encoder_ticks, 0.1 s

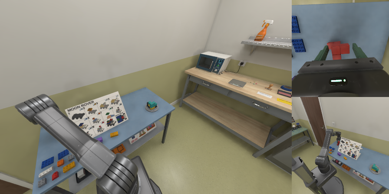R joints -34 71 40 12 65 107, 668 390 76, -5 20 -98, 98 22 0, 79. Torso joints 541. Base. Camera -90 -38 777, 70 -37 -60, -47 -89 0
1657,2859,2504,2187,2784,3264,79,541,0,0,2048

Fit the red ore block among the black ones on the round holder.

1659,2857,2509,2190,2778,3259,39,541,0,0,2048
